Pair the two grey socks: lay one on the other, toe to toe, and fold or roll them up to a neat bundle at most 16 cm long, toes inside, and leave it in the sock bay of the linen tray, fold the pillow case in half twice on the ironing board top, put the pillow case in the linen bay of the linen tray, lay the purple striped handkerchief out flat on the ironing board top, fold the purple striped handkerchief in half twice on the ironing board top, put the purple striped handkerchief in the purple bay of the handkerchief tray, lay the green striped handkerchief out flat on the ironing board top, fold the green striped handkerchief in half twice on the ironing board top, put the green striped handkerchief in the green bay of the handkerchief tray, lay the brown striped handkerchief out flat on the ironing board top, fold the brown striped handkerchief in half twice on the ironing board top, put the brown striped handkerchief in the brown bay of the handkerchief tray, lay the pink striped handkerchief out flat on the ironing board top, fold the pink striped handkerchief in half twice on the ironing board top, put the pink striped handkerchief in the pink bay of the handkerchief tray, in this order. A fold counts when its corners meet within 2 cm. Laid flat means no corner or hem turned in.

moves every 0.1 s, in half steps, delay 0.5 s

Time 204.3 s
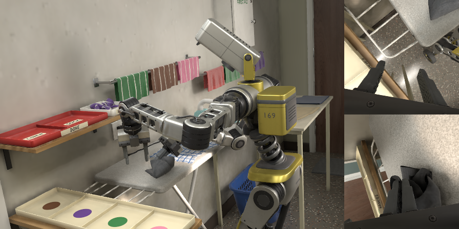C514 R465649650428559462543580542004e562648701 L455623588498598521599499514060e509584530

R514504507
R516500509
R519492512
R521488512
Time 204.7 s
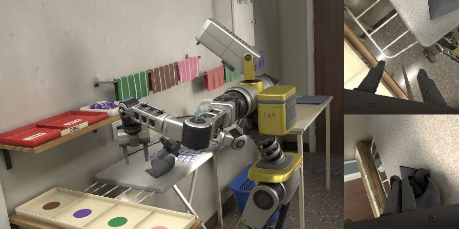C514 R466650650428559462543580542013e563648702 L455623588498598521599499514060e509584530

R521488512
R522488514
R523488513
R523490511
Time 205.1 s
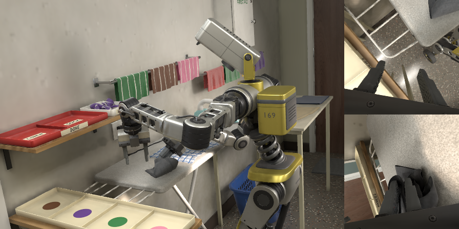C514 R470650652428559462543580542013e566649704 L455623588498598521599499514060e509584530

R521488510
R519488512
R519488512
R516490507
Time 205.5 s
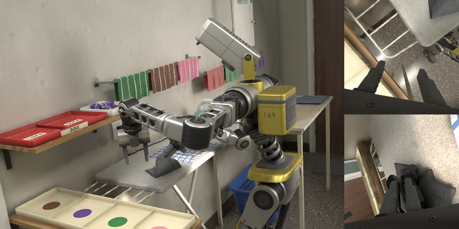C514 R475647655428559462543580542013e569650707 L455623588498598521599499514060e509584530

R509492504
hold
hold
R500500500
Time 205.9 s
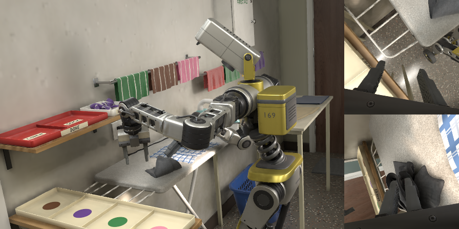C514 R480644658428559462543580542013e572651709 L455623588498598521599499514060e509584530

hold
R500500502502500500505
R504494507507496503500
R505488513513490503500
R508484519519486504500
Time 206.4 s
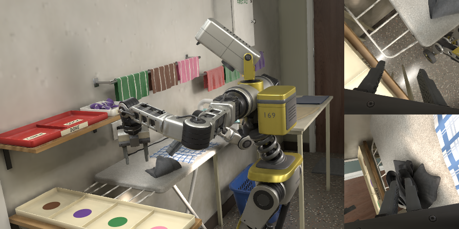C514 R481643658428559462543580542013e572651709 L455623588498598521599499514060e509584530

R509480521524484505505
R509478523524482507500
R509478523524482507505
R509482523526482504500
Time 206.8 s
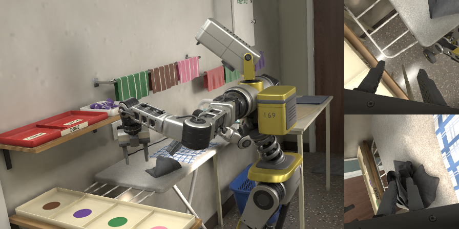C514 R482642660429560463541578548018e571650712 L455623588498598521599499514060e509584530

R511482520526482504503
R511486522526482504500
R509488523526480504503
R507488523524478505500
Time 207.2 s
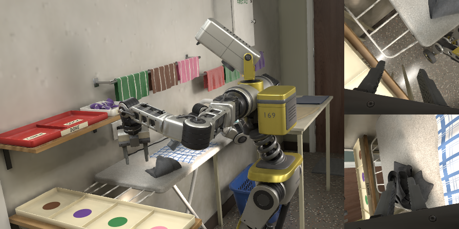C514 R484637665431563465530569566028e568645719 L455623588498598521599499514060e509584530

R507488521522478505503
R505488521522478505500
R505490521524478505503
R505490521524480505500
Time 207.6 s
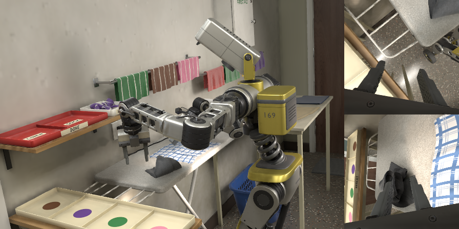C514 R486634670433567469517555582034e565640727 L455623588498598521599499514060e509584530

R504490520523480503503
R504490520521478503500
R505492521522478505503
R504492520522478505500
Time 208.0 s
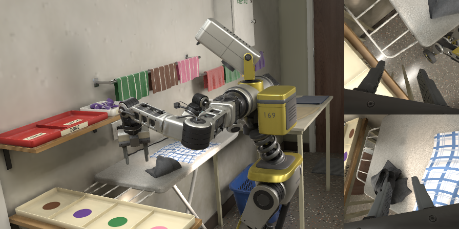C514 R487631675436570469500540592040e564634734 L455623588498598521599499514060e509584530

R502492518524478505503
R502494520524478505500
R502496518521480503500
R501498514517484502500
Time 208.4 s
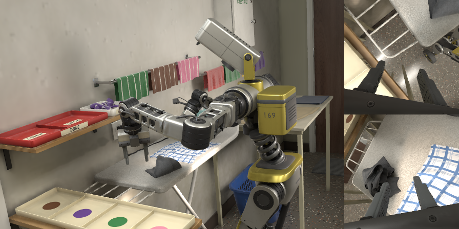C514 R488629679438573472483523596046e564629739 L455623588498598521599499514060e509584530

R500498510511488502500
R499500506506494501500
R500500502502500502504
hold
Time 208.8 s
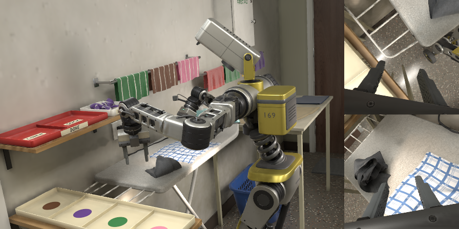C514 R489628684440576475467505594049e563623743 L455623588498598521599499514060e509584530

R500500500500500500497
hold
hold
hold
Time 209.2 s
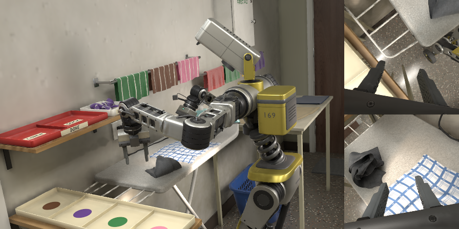C514 R489628685440576476462499592053e564622744 L455623588498598521599499514060e509584530

Re500486508
R500500498e501464524
Re503448532
Re503444530 Le498506500
Re502444528
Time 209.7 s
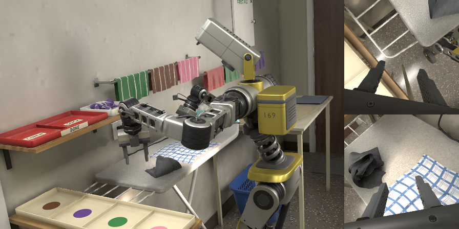C514 R489628685440576476462499592050e564622744 L455623588498598521599499514060e509584530

Re501444524
Re502460516
hold
hold
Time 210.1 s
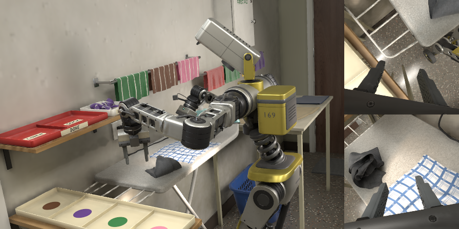C514 R489628685440576476462499592050e564612750 L455623588498598521599499514060e509585530

R499502496493504495500
R499506488488510492500
R496510480483514489500
R490512476479518488500
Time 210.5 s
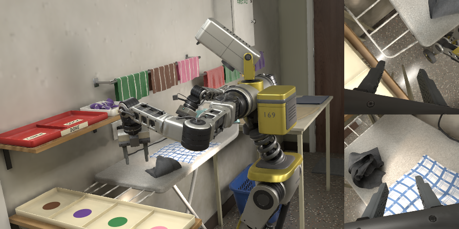C514 R489628685440576476462499592050e564604754 L455623588498598521599499514060e509585530

R490514476475520487500
R490514476475518487503
R492514475477518487500
R492512473477518487495
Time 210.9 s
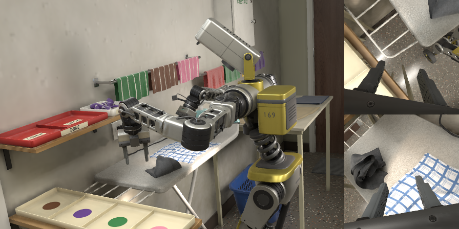C514 R489629683442577474467507594050e562605752 L455623588498598521599499514060e509585530

R492512475477520487500
R493512477477520487500
R493512477477518487500
R492510475477518487500
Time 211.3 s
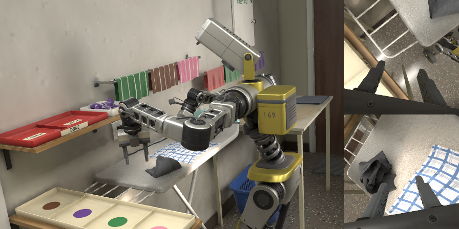C514 R487632677446577467482527595053e560610748 L455623588498598521599499514060e509585530

R492512475477520487500
R492512475475520487503
R491512477475518487500
R490514476477518487496
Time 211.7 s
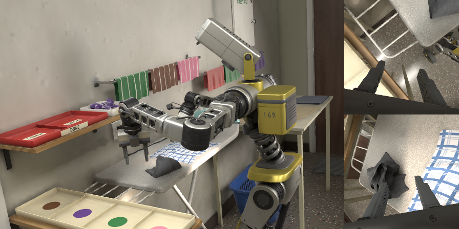C514 R485634672448576461500545589048e558616744 L455623588498598521599499514060e509585530

R490514476477520487500
R490512476477520487500
R493510477477518487500e500518484
R493508479477518487500
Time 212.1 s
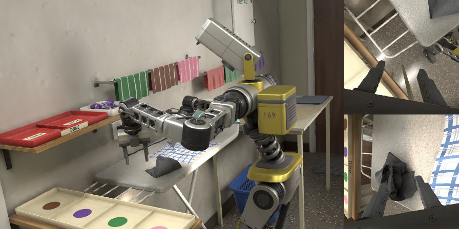C514 R483637667450574455518560578051e558621740 L455623588498598521599499514060e509585530

R494506483481514490500
R495506489488510494503
R499504494
R500500498498500498496
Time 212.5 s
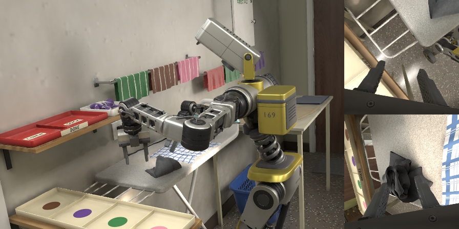C514 R481640661450570449535570562047e557626736 L455623588498598521599499514060e509585530

R500500500500500500500
hold
hold
hold
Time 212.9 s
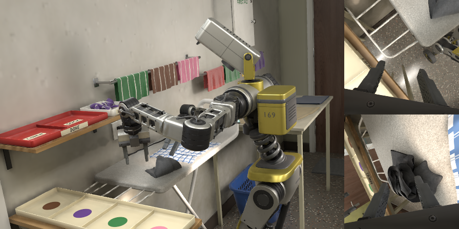C514 R480641658450567445545574549050e558629733 L455623588498598521599499514060e509585530

R494506493
R489512486
R483516479
R478518476
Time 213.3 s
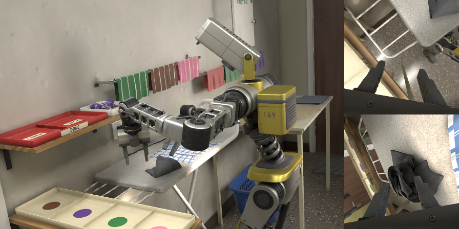C514 R480641658450567445545574549046e558629733 L455623588498598521599499514060e509585530

R475516473
R473514471
R473514471
R475512473
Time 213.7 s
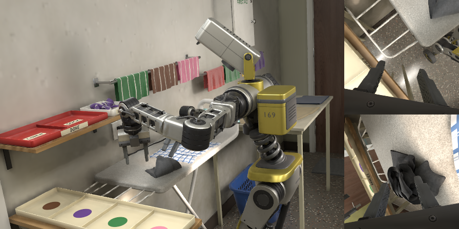C514 R478643656450567445545574549046e556630731 L455623588498598521599499514060e509585530

R481508478
R486502485
R492500492
hold
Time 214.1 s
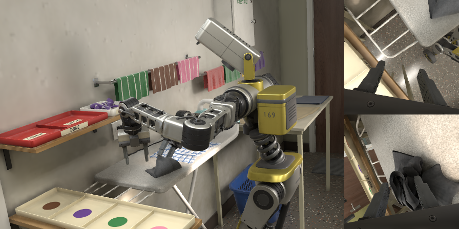C514 R472647649450567445545574549046e552630724 L455623588498598521599499514060e509585530

hold
hold
R500502502500500500460
R500502500500500500460
